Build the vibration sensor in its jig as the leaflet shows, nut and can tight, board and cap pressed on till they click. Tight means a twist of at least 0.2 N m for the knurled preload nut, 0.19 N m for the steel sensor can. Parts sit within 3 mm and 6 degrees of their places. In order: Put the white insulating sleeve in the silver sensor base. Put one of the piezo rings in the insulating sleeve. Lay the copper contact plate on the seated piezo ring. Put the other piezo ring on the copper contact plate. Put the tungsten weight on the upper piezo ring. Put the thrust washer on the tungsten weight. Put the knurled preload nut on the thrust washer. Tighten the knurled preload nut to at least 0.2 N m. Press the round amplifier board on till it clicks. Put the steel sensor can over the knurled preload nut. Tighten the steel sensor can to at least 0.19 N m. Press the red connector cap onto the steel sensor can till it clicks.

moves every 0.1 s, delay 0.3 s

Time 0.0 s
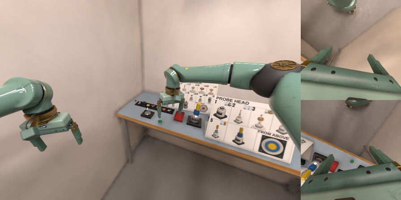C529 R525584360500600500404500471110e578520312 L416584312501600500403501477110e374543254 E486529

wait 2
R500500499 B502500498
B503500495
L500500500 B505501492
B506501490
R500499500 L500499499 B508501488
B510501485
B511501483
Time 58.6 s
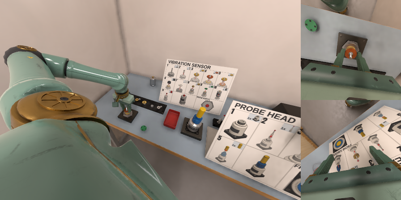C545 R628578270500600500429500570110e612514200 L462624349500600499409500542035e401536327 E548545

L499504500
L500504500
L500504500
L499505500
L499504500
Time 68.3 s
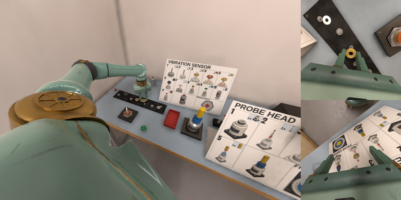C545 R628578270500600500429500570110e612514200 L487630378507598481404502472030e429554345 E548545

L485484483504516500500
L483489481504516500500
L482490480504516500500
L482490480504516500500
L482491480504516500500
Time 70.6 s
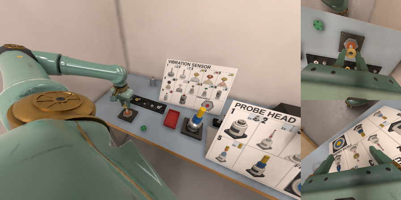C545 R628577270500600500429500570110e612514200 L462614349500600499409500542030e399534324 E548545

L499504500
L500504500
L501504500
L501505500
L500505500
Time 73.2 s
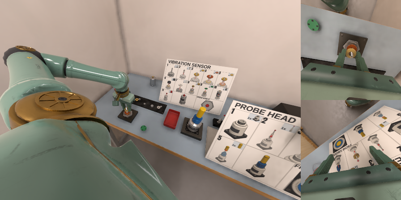C545 R628577270500600500429500570110e612514200 L462622350500600499409500542030e401536327 E548545

L499500499
hold
hold
hold
hold
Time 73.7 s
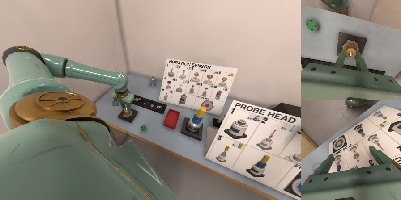C545 R628577270500600500429500570110e612514200 L462623349500600499409500542030e401536326 E548545

hold
L500500500
hold
hold
L500500500
L500501500
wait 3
L499500500
hold
L500501500
L500502499
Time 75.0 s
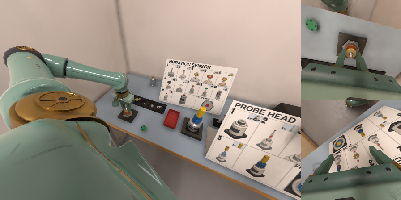C545 R628577270500600500429500570110e612514200 L462623350500600499409500542030e401536327 E548545

L500504499
L500504499
L500504500
L499504500
L499504500
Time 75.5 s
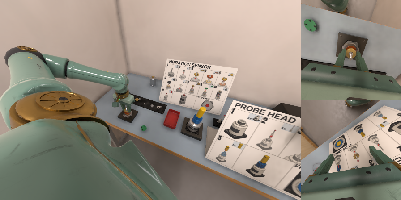C545 R628577270500600500429500570110e612514200 L462625349500600499409500542030e401536327 E548545

L499504500
L499503500
L500503500
L500502499
L500502499
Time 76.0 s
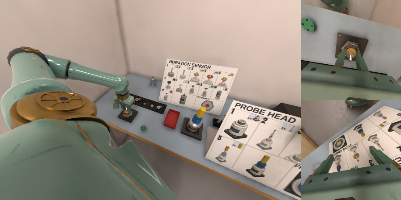C545 R628577270500600500429500570110e612514200 L462627350500600499409500542030e402537328 E548545

hold
L500499500
hold
hold
L499500499
hold
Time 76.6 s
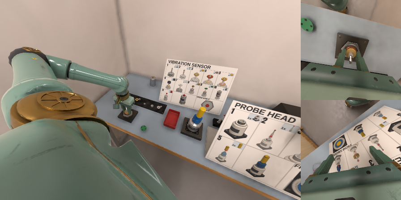C545 R628577270500600500429500570110e612514200 L462628350500600499409500542030e402537328 E548545

hold
hold
L500500500500500500523
hold
L500499500
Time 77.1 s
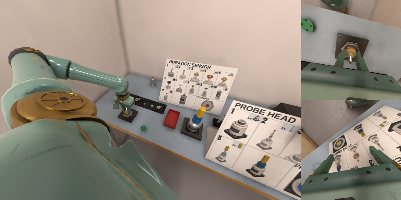C545 R628577270500600500429500570110e612514200 L462628350500600499409500542030e402537328 E548545

hold
hold
hold
hold
hold
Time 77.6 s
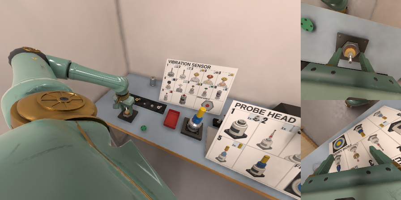C545 R628577270500600500429500570110e612514200 L462628350500600499409500542053e402537328 E548545

L500495501
L501492504
L501491511
L500493519
L497496528
L495499534
L493500535
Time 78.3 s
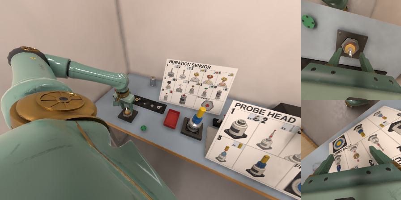C545 R628577270500600500429500570110e612514200 L462624354500600499409500542053e402537328 E548545

L491500534
L491500534
L491500534
L491500534501500500500
L491500534
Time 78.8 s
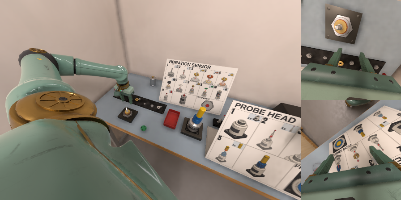C545 R628577270500600500429500570110e612514200 L459624370500600499409501542053e405539331 E548545

L493501532
L494503529
L493505524
L493507520
L495506515
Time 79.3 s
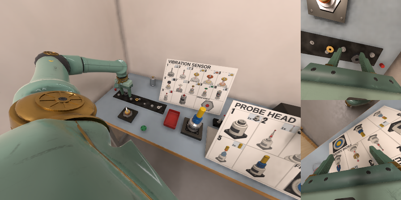C545 R628577270500600500429500570110e612514200 L454625388500600499409501542053e410543335 E548545

L496504512
L497502508
L499501504
hold
hold
